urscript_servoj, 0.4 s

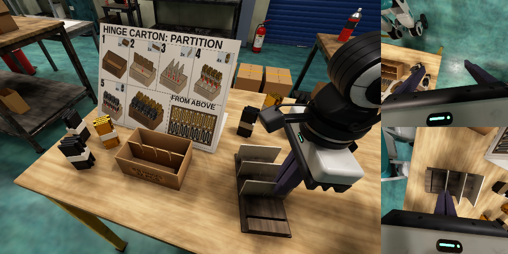R joints 119 55 -107 135 -74 84 -4, 310 -199 71, 0 0 -100, 99 -16 0, 2. L joints -6 123 22 89 123 -103 11, 376 461 256, 0 0 -100, 0 100 0, 128. Torso joints 294. Base. Head -3 45. Camera 151 -4 415, 71 -4 -71, -5 -100 0
servoj([2.0823, 0.9658, -1.8732, 2.3614, -1.2848, 1.4587, -0.0742]) # right
rq_move(251) # right
servoj([-0.1118, 2.1408, 0.3786, 1.5467, 2.1461, -1.7911, 0.1845]) # left
rq_move(0) # left
set_torso([0.294])
set_base([0.000, 0.000, 0.0000])
set_head([-0.0530, 0.7861])

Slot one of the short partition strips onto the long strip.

servoj([2.1504, 0.9621, -1.7955, 2.3143, -1.1617, 1.5420, -0.1006]) # right
rq_move(255) # right
set_base([0.000, 0.000, -0.0002])
set_head([-0.0500, 0.7860])
